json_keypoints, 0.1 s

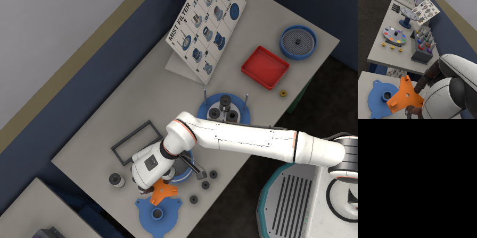R 700 172 1093, -3 7 -100, 72 70 3, 18, tips 23 39 176, 23 92 178, 9 64 89, -14 61 79, -31 59 72. Camera 474 298 2308, 18 -27 -95, -95 -29 -9
{"arm": {"points": [703.0, 163.3, 1212.4, 686.0, 158.5, 1092.2, 713.3, 185.1, 1093.3], "thumb": [23.2, 38.8, 176.1], "index": [23.5, 92.1, 178.1], "middle": [8.7, 64.2, 89.3], "ring": [-14.3, 60.9, 79.4], "little": [-31.0, 59.1, 72.4]}}

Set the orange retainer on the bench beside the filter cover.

{"arm": {"points": [714.4, 196.4, 1208.3, 703.6, 196.6, 1088.3, 718.8, 213.7, 1089.1], "thumb": [26.7, 69.9, 166.1], "index": [27.3, 59.9, 166.1], "middle": [8.7, 64.3, 89.4], "ring": [-14.9, 60.8, 79.2], "little": [-30.2, 58.5, 72.4]}}
